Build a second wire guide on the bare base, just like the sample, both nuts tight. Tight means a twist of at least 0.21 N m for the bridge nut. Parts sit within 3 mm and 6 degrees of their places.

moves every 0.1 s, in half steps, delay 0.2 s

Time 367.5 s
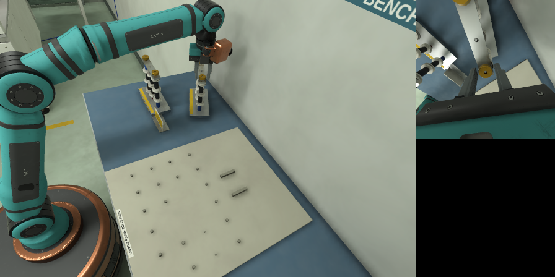C549 R507628439500600500600500502036

hold
R498484500
R498470500
R496440500
R490416498500500500519
R466398497
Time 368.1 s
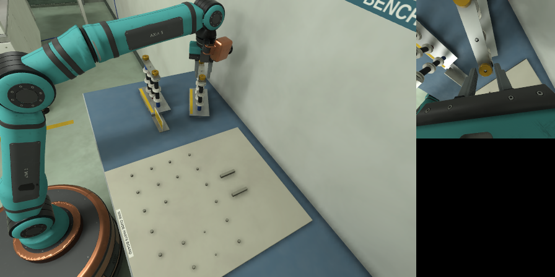C549 R507624439500600500600500502036

R440394495500500500534
R418402494
R412418494500500500506
R426440497
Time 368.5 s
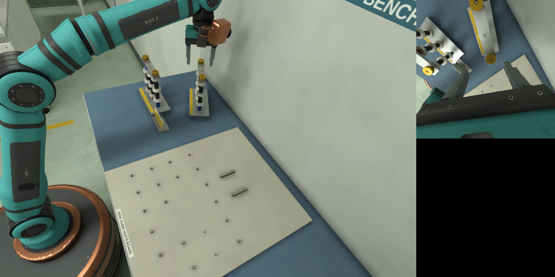C549 R500608438500600500600500502074

R444458497
R468476497
hold
hold
